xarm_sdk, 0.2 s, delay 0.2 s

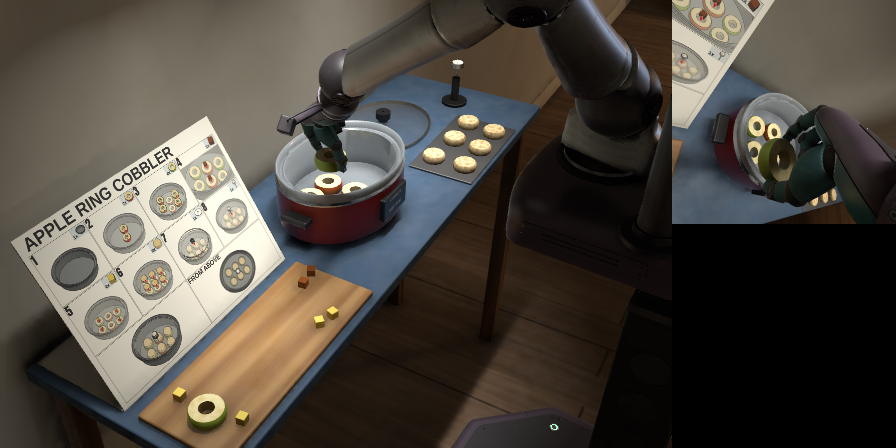R 486 121 214, -11 -25 -96, 93 -37 -1, 35, tips 15 12 125, 15 79 125, 6 45 63, -11 43 56, -22 42 51. Base. Camera -172 1027 890, 47 -66 -59, -82 -57 -2
arm.set_servo_cartesian([486.0, 121.0, 213.7, -179.7, 15.9, 68.7])
arm.set_gripper_position(308)
arm.move_thumb(15.1, 11.9, 124.6)
arm.move_index(15.0, 78.5, 125.3)
arm.move_middle(6.4, 44.9, 62.8)
arm.move_ring(-10.5, 42.5, 55.9)
arm.move_little(-21.9, 41.7, 51.1)
base.move(0.0, 0.0, 0.0)

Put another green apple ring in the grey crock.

arm.set_servo_cartesian([510.2, 15.7, 209.3, -180.0, 16.3, 65.7])
arm.set_gripper_position(176)
arm.move_thumb(15.2, 24.3, 123.6)
arm.move_index(16.1, 67.1, 124.6)
arm.move_ring(-10.7, 42.8, 55.5)
arm.move_little(-21.4, 41.7, 51.1)
